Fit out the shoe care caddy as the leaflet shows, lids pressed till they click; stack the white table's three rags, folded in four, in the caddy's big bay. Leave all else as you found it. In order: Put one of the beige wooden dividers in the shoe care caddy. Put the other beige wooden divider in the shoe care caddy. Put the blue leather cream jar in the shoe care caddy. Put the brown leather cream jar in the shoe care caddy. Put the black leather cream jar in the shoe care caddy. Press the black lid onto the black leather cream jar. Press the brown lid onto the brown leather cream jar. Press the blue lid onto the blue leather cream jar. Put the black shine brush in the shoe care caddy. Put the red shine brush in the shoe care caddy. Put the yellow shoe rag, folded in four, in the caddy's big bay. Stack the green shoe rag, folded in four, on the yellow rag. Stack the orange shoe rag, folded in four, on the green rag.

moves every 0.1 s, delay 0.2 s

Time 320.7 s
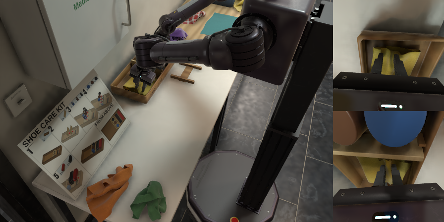C548 R477749528465590474589523460020e564646560 L469749510481597512411478540024e490641438

R504498497 L504498497
R505498497 L504498497
R505498498 L505498497
hold
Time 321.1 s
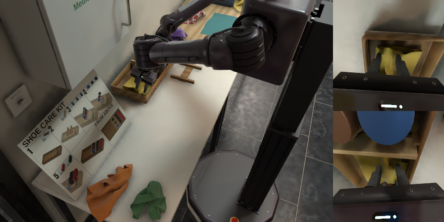C548 R479748527465590475589523460032e565645561 L470748509481597512411478540032e489641437

hold
hold
hold
R501498499 L501498499
R501495499 L501494499501500501500
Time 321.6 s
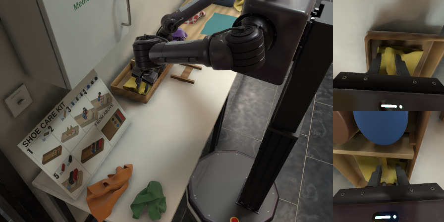C548 R480748527465590475589523460032e566645562 L471748508481597512411478540032e489641436

R501491499 L501490498
R501488499501500500500 L501487498
R502486499502500501500 L501484498501500501500
R502485500502501501500 L501483498502500501500
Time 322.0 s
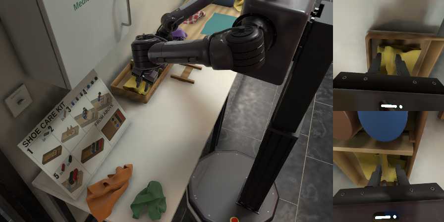C548 R480746527465590475589523460032e566644563 L471745508480597513411477540032e488639435

R502485500 L501484497501500501500e496490497
R502484499502501500500 L501484494501500502500
R504484500503502499500 L501483489501500503500
R506482500504505498500 L501482483501500504500
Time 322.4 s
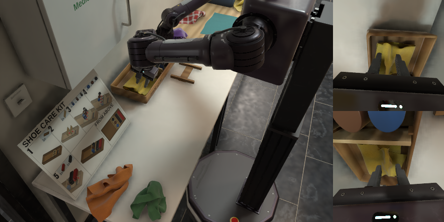C548 R480739527464591478588525460032e568641565 L472738508478596515412474539032e486635432

R508479499505508497500 L501481477500500504500
R510479499506509496500e495488501 L501481475500499505500
R511479500506510495500e492487499 L501481475500499505500
R510482500505509496500 L501484478500500505500
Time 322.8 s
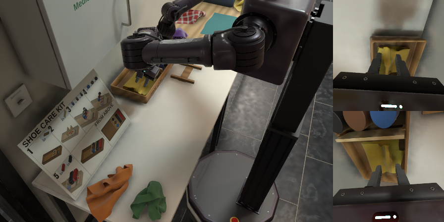C548 R483731528466593487585525454032e569638567 L472730499472595516413468539032e482630424

R507486500504506497500 L501488483500500504500
R505492500502503498500 L501492490
R502497500501502499500 L500496496
R501499500
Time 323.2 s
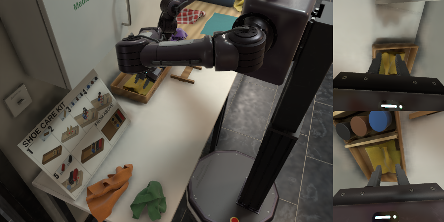C548 R486724528470595497581524446032e567633568 L472724491466593516415463538032e480626415

hold
hold
L502499499
hold
